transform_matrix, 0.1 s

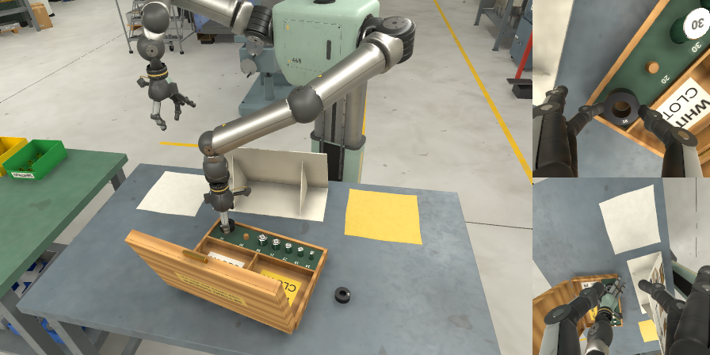R 499 -323 381, 0 0 -100, -99 -14 0, 49, tips 0 -34 145, 23 102 129, 0 33 147, -23 102 129. L 550 -101 73, 0 1 -100, 75 66 1, 46, tips 0 33 145, 23 -81 144, 0 -31 146, -23 -89 140. Base. Camera 1169 538 919, -64 -47 -61, -55 83 -7
right matrix: 0.135 -0.991 0.001 0.499 -0.991 -0.135 0.003 -0.323 -0.003 -0.001 -1.000 0.381; gripper: 0.049; thumb: 0.000 -0.034 0.145; index: 0.023 0.102 0.129; middle: 0.000 0.033 0.147; ring: -0.023 0.102 0.129
left matrix: -0.660 0.752 0.001 0.550 0.752 0.660 0.007 -0.101 0.004 0.006 -1.000 0.073; gripper: 0.046; thumb: 0.000 0.033 0.145; index: 0.023 -0.081 0.144; middle: 0.000 -0.031 0.146; ring: -0.023 -0.089 0.140
base: 0.000 0.000 0.000

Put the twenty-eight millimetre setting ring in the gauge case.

right matrix: 0.135 -0.991 0.001 0.499 -0.991 -0.135 0.002 -0.323 -0.002 -0.001 -1.000 0.381
left matrix: -0.660 0.752 0.001 0.553 0.752 0.660 0.006 -0.101 0.004 0.005 -1.000 0.073; gripper: 0.032; thumb: 0.000 0.013 0.139; middle: 0.000 0.000 0.136
